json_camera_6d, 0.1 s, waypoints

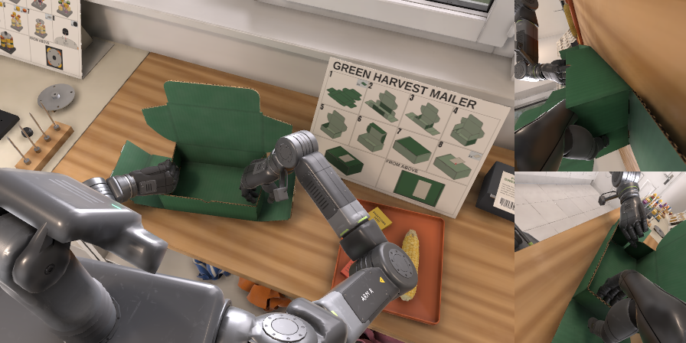R 12 68 1067, 16 58 80, -96 -8 26, 28, tips 15 26 124, 21 69 126, 4 68 125, -12 75 121, -28 77 108. L -226 -7 1116, 20 -49 85, -98 -15 14, 0, tips 16 -42 124, 17 -53 125, 6 -45 62, -10 -43 56, -22 -42 51. Base. Camera 1728, -3 -56 -83
{"right": {"position": [0.012, 0.068, 1.067], "rotation": [-0.212, 0.814, -0.541, -0.963, -0.081, 0.256], "gripper": 0.028, "thumb": [0.015, 0.026, 0.124], "index": [0.021, 0.069, 0.126], "middle": [0.004, 0.068, 0.125], "ring": [-0.012, 0.075, 0.121], "little": [-0.028, 0.077, 0.108]}, "left": {"position": [-0.226, -0.007, 1.116], "rotation": [-0.061, 0.860, 0.506, -0.977, -0.154, 0.145], "gripper": 0.000, "thumb": [0.016, -0.042, 0.124], "index": [0.017, -0.053, 0.125], "middle": [0.006, -0.045, 0.062], "ring": [-0.010, -0.043, 0.056], "little": [-0.022, -0.042, 0.051]}, "base": [0.000, 0.000, 0.000]}

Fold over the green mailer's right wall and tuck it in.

{"right": {"position": [0.012, 0.067, 1.065], "rotation": [-0.216, 0.812, -0.542, -0.963, -0.085, 0.257], "gripper": 0.028, "thumb": [0.016, 0.025, 0.124], "index": [0.021, 0.068, 0.125], "middle": [0.004, 0.068, 0.125], "ring": [-0.012, 0.069, 0.122], "little": [-0.028, 0.074, 0.109]}, "left": {"position": [-0.227, -0.005, 1.123], "rotation": [-0.060, 0.844, 0.532, -0.977, -0.158, 0.141], "gripper": 0.000, "thumb": [0.023, -0.081, 0.100], "index": [0.025, -0.015, 0.099], "middle": [0.006, -0.045, 0.062], "ring": [-0.010, -0.043, 0.056], "little": [-0.021, -0.042, 0.051]}, "base": [0.000, 0.000, 0.000]}
